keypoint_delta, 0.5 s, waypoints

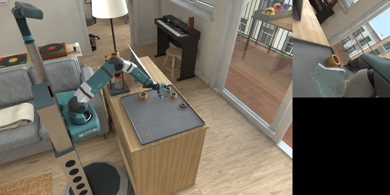R 111 1036 1378, 31 95 4, 63 -23 74, 76, tips 15 2 125, 21 94 126, 4 93 125. Base. Camera 1094, -2 62 79, 100 4 0

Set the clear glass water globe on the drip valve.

R500486499508497512490504490t500522500i499486501m500491499 B500500500
